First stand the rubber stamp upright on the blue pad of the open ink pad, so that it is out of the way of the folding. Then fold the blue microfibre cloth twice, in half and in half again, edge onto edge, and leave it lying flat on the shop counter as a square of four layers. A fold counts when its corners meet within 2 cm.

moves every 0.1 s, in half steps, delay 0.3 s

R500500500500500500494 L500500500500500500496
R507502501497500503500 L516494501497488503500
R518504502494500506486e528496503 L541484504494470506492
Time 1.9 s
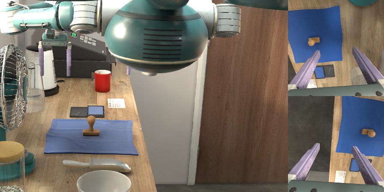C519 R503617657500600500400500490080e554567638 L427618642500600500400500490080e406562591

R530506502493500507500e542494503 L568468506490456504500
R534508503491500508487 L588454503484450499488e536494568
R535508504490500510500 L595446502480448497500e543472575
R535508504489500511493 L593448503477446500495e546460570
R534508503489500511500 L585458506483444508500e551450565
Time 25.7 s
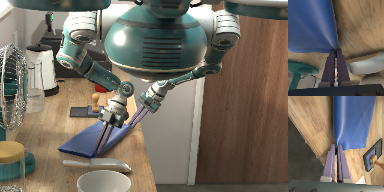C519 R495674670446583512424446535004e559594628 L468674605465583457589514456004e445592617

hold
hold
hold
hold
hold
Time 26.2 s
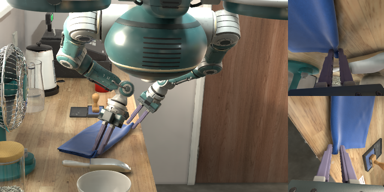C519 R495673670446583513424446535022e560594628 L468673604465583457588514455015e445592617

R511476497 L511476494
R520456492499502501503 L520456492501504499503
R520458489491516506500 L514462500506518489500
R507474482482532513507 L499482513510534482507
R496484476479538518500 L484494527516546482500
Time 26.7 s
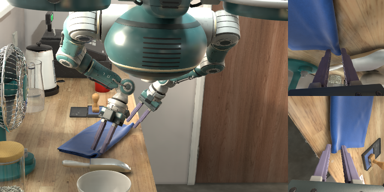C519 R497668670446583513424446536024e566592630 L470669604465584458588514455024e444590618

R492488472479540521503 L477500542520550483504
R485488465479540521500 L470504555523550486500
R479488459477540523504e526528469 L466506565524550490504e473470501
R473492453474540523500e520540460 L463504573520552492500
R471494448472540520504 L461502583514554492504
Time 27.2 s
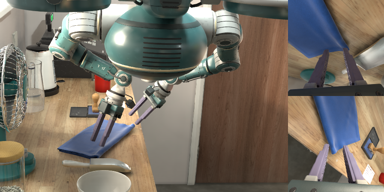C519 R497664664440578517446445563034e574591628 L467666610467593481569510429034e439585619

R465496448469542517500 L461502589506556492500
R463500449466542514500 L466500588497556489500
R462506453465542510500 L473498583489554486500e473474490
R463510457465542507500 L477496576485552484500e480482491
R468514464466540503500 L484498561482552482500
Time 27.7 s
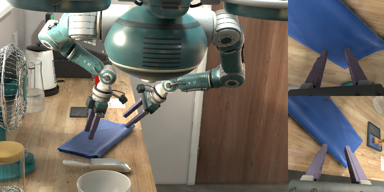C519 R488662650434572522487461591042e577604616 L456667633475597508524514404042e429575618

R472516472466538503500 L491500551483552480500
R477520480467540504500 L494506537487552482500
R486520486470538507500 L498510524494550483500
R494514491482524504500 L499508510499534490500
R499504499493510501500 L499502504
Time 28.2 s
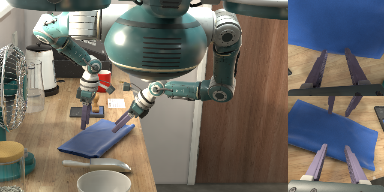C519 R480666641439576522524491597042e567612606 L452667649494600501479499402042e427572617

hold
hold
R500520500503500503500 L500520500503500506500
R501538501504500507500 L501538501506500511500
R503538500503502506500 L503538500506500511500
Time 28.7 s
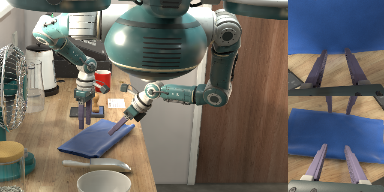C519 R479668640440577522535500594042e565613603 L452668651498600501465500406042e426573617

R503526500501502504460 L500526503503500508460
R500516500500500503490 L499516501501500504460
R500508500500500500490 L500508500501500501490
R501506499500500500490 L499504499500500500490
L500504497500502500490
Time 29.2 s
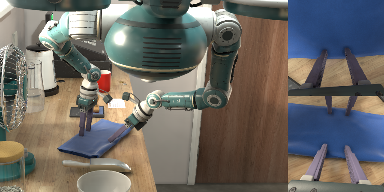C519 R479675640437574524536500593042e564614602 L452676651491599504465500406042e431577618

R504506499499500499490 L500504497500500500490
R503506497500500497490 L500504497500500500490
R504506499500500497490 L500502497500500500490
R503506497499500499490 L500502497500500500490
R504506499499500499492 L500504497499500501493
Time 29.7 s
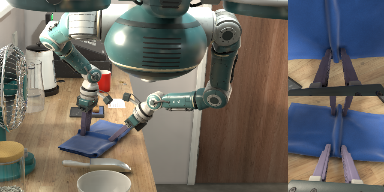C519 R479675641436573525536500593022e564614602 L452676651490599504465501406020e432578619

R504506499499500499493 L499504499499500501494
R504506499499500496495
hold
R504506496499500499500
L500504497500500500500
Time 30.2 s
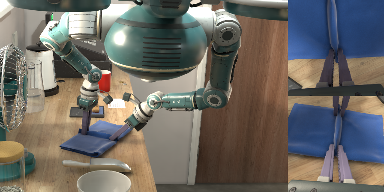C519 R479675641436573525536500593007e564614601 L452676651490599504464500407008e432578619

hold
hold
R506494503500500497500 L501492501501498499500
R507480510503498497500 L504478507503496500500
R511462523507494499500 L508460514506492500500
R514448534510492501500 L513446521507488499500
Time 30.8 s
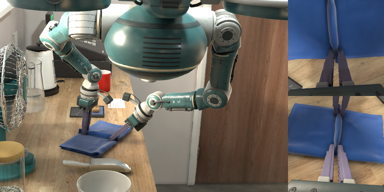C519 R479675641436573525536499593007e564614602 L453676651490599504464500407008e431577619

R515440544514490500500 L514438528507484499500
R520438551516488499500 L517438534508482497500
R522438557516486499500 L520438537508482497500
R524442558518486499500 L521442538508480497500
R524444561520486497500 L521444541508478497500e513470513
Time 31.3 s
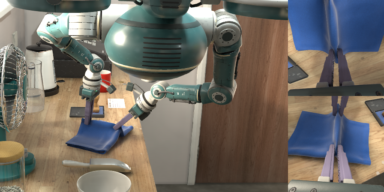C519 R482664647435572527531493595007e569611606 L455665655491599508472505404008e429571619

R525446562520484497500 L521444541508478497500
R524450561518484499500 L522448540510478496500
R522452557518486499500 L522452537510480496500
R520456551518488499500 L520456534508482497500
R517464545516490499500 L517462528508484497500
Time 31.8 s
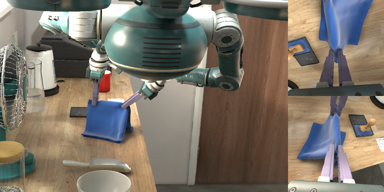C519 R488649663433568530518477595007e576602617 L460649666491599515490514401008e431564622

R514472537514492500500 L514470523507486496500
R511478528513494499500 L510478518507490496500
R506486517 L507488513506494497500
R503496508
L500500500500498500500
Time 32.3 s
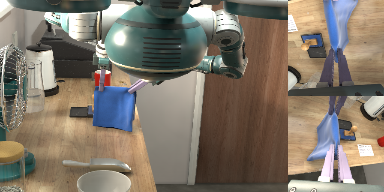C519 R493638676430564532508463592007e579595624 L465638674492597521506521402008e434559624

hold
hold
hold
hold
hold
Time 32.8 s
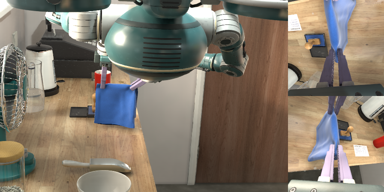C519 R494636678430564533507460591007e580594624 L466636675492597522509523403008e435559624

hold
hold
hold
hold
hold
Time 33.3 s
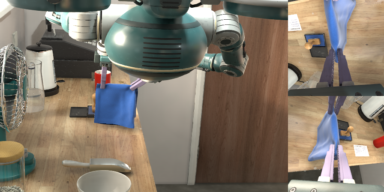C519 R494637678430564533507460591007e580594624 L466636675492597522509523403008e435559624

hold
hold
hold
hold
hold
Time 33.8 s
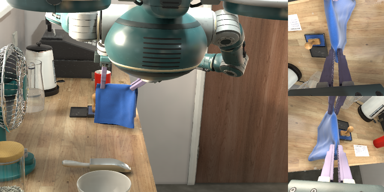C519 R494637678430564533507460591007e580594624 L466636675492597522509523403008e435559624

hold
hold
hold
hold
hold
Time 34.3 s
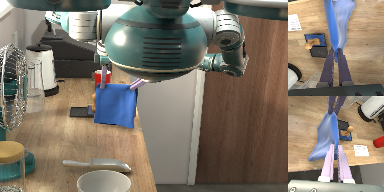C519 R494637678430564533507460591007e580594624 L466636675492597522509523403008e435559624

hold
hold
hold
hold
hold
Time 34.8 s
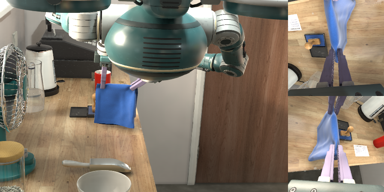C519 R494637678430564533507460591007e580594624 L466636675492597522509523403008e435559624

hold
hold
hold
hold
hold
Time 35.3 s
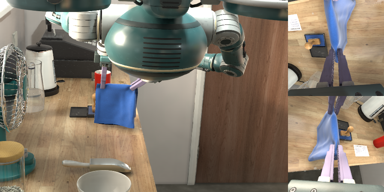C519 R494637678430564533507460591007e580594624 L466636675492597522509523403008e435559624

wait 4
R502510476500498500500 L503510477
R504522453497498500500 L504524453501500501500
R507532436496498499500 L505534436
R507534434494498497500 L506534435501498501500
R506532429493496499500 L507532431
R507530428493496499500 L507530425
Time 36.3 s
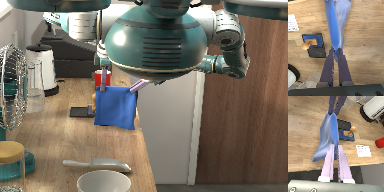C519 R494639673430564532506461592007e582595622 L467639670492597523509524403008e433559623

R507528428493496499500 L506528426500500503500e490512493
R507530428493496499500 L507532428e496516496
R509538432493498499500 L507538434e499526496
R507548436493498499500 L505548436e501532496
R507554442494496500500 L503554441e507540496
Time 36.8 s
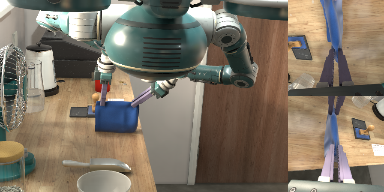C519 R496647655430567527504467594007e587600613 L468647652490597524509525403008e429563620

R507556445496496499500 L505556445501498501500e507548493
R507556445494498497500 L505556445e511552492
R506554446493498499500 L503554446
R506548449 L503548449500500503500
R506536455496498499500 L503538455
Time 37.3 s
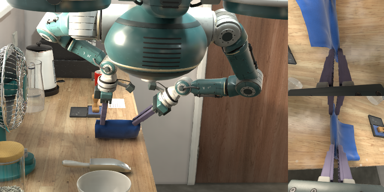C519 R498661637430569521501472596007e589606602 L470661634489596524509525404008e430575619

R506524460496498499500 L503524460
R504514467496498499500 L503514469
R503506480 L502506482
R501502493
hold
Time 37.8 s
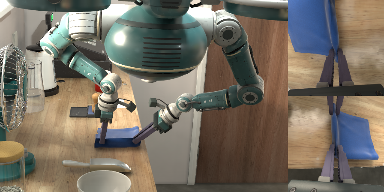C519 R499670626430570518500475597007e589608596 L471671623488596524509525404008e432583617

hold
R499488516500498500500 L497488517
R494474534e500486537 L494474534
R490462555501498499500 L493462552503498500500
R490456566501496499500 L493456566504498501500
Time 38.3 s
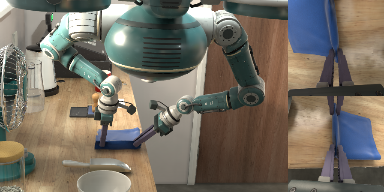C519 R500671623431570517500476597007e590608595 L471672620488596524508525404008e433584616

R490452575501496499500 L491454576510500501500
R490454578501496499500 L491454579517500503500
R490456578 L490456578521498504500e503470511
R493456581500498500500 L493458581524498504500e507472513
R493458581499496499500 L493460581527498504500
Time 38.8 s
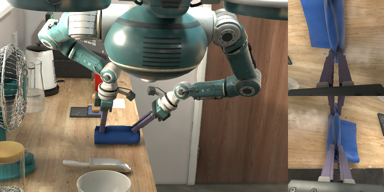C519 R498662638431570516497475597007e588603607 L470662635487595527509529405008e430575619

R491460579 L493460581531498506500
R491460582500496497500 L493460583532498507500
R494460582 L494460582532496507500
R493460583499498499500 L494460582534496506500
R494464579499496499500 L494462579532496507500
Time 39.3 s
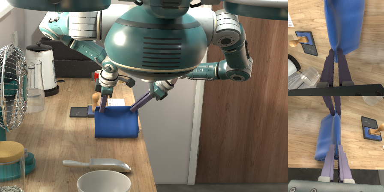C519 R495650659431571514495476597006e583596621 L467651656483586547508549413008e431569621

R494466574500496497500 L493466575530496507500
R495470566 L495470566524496507500
R495476555503498497500 L496476552517496506500
R497484542 L497482540510496504500
R498492524501498499500 L498492524
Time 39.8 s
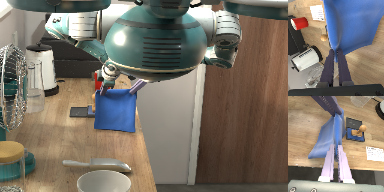C519 R493640680432572511491477597006e570588631 L466641677476568569507572431008e436569623

hold
L500500500
hold
hold
hold
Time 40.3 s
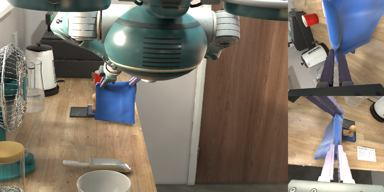C519 R493636689432573511490476597006e560583635 L465637686472562573507577437007e439569625

hold
hold
hold
hold
hold
